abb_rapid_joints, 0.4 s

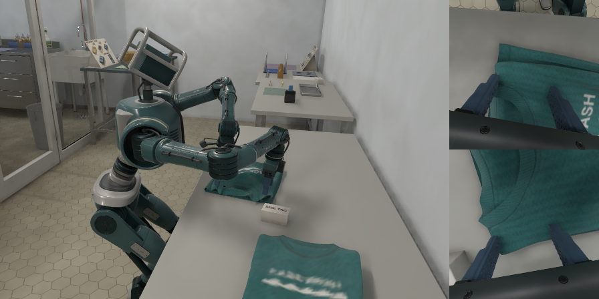R joints 94 40 -90 91 99 -94 -107, 484 -185 847, -10 4 -99, 38 92 0, 70. L joints 113 -8 -105 92 120 -74 70, 310 -114 848, -10 4 -99, 37 93 0, 70. Torso joints 252. Base. Camera 233 -1365 1468, 7 93 -37, 100 -6 3
T_ROB_R: MoveAbsJ [93.7,40.2,-90.4,90.9,98.8,-93.6,-106.5], vmax, fine, tool0;
T_ROB_R: g_MoveTo 69.6;
T_ROB_L: MoveAbsJ [113.0,-8.4,-105.4,92.2,119.5,-73.9,69.9], vmax, fine, tool0;
T_ROB_L: g_MoveTo 69.6;
Set_torso [252.2];
Set_base [0.0,0.0,0.0];

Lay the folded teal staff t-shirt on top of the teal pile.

T_ROB_R: MoveAbsJ [93.5,40.2,-90.5,90.9,98.6,-93.4,-106.6], vmax, fine, tool0;
T_ROB_L: MoveAbsJ [113.0,-8.4,-105.4,92.4,119.4,-73.8,70.1], vmax, fine, tool0;
